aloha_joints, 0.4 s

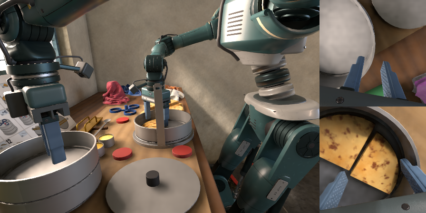R joints 77 11 -101 96 -107 81 43, 393 11 61, 4 -5 -100, 70 -71 6, 91. L joints 101 51 -117 71 103 -74 61, 540 396 152, 0 0 -100, -70 71 -1, 30. Torso joints 432. Base. Camera 333 678 306, 6 -96 -28, -100 -5 -6
[1.757, 0.896, -2.050, 1.240, 1.798, -1.294, 1.060, 0.27, 1.344, 0.199, -1.756, 1.670, -1.865, 1.413, 0.745, 0.83, 0.432, 0.000, 0.000, 0.000]

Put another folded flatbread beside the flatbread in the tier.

[1.757, 0.896, -2.049, 1.240, 1.798, -1.294, 1.060, 0.27, 1.307, 0.205, -1.716, 1.683, -1.818, 1.371, 0.734, 0.83, 0.432, 0.000, 0.000, 0.000]
